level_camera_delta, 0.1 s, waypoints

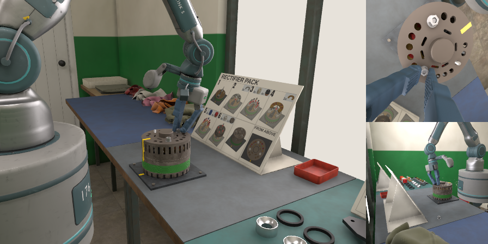R -16 269 882, -24 97 11, -87 -26 42, 13. Camera 399, 0 27 96, 100 0 0

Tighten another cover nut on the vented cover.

R500502500500502499492
